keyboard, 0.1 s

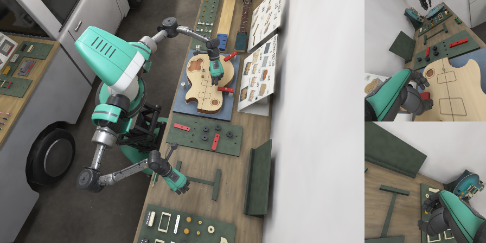R -92 1096 209, 0 100 1, 79 1 -62, 28, tips 15 25 124, 21 68 125, 4 69 125, -12 69 122, -27 71 109. L 98 1166 828, 0 100 0, -18 0 98, 31, tips 15 -23 124, 24 -70 126, 7 -70 125, -10 -40 66, -22 -39 59. Base. Camera 1303, -7 90 43, 100 8 0

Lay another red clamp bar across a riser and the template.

L> a11 f1 s20 e2
